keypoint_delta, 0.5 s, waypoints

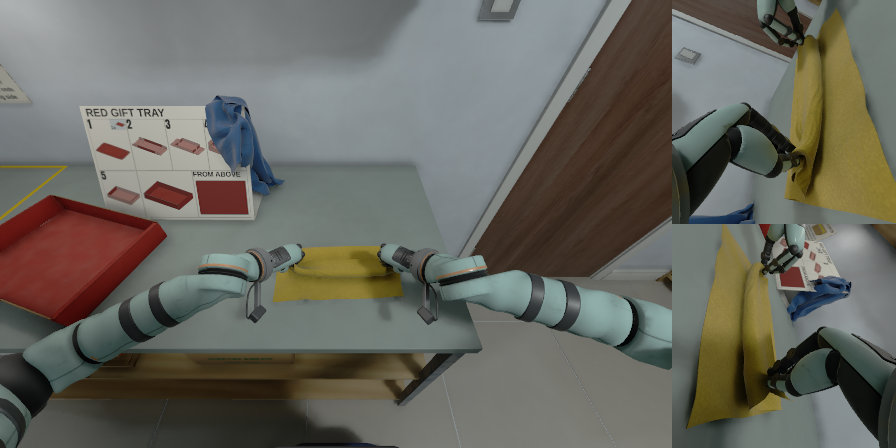R 117 490 341, 1 88 47, -80 -28 53, 0, tips 14 31 105, 20 39 105, 2 38 106. L -96 496 346, 1 88 47, -81 28 -52, 0, tips 12 -30 104, 15 -42 105, 3 -35 103. Base. Head 0 36. Camera 1315, 0 73 68, 100 0 0

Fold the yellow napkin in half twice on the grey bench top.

R501504486500498503500498502t500520492i496489494m502494497 L499503484497499503504496507t503484494i502512495m501502499 B500500500 E501501
